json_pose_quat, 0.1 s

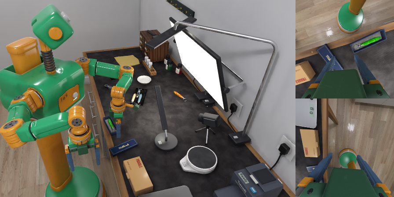R 391 -230 175, 0 -1 -100, -71 -71 1, 80. L 338 73 62, -3 -1 -100, -54 84 1, 62. Camera 818 -643 902, -33 73 -60, 90 44 4
{"right": {"position": [0.391, -0.230, 0.175], "rotation": [0.004, 0.924, -0.382, 0.002], "gripper": 0.080}, "left": {"position": [0.338, 0.073, 0.062], "rotation": [0.017, 0.280, -0.960, 0.000], "gripper": 0.062}}

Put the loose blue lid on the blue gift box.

{"left": {"position": [0.366, 0.053, 0.057], "rotation": [0.002, 0.411, -0.911, 0.003], "gripper": 0.065}}
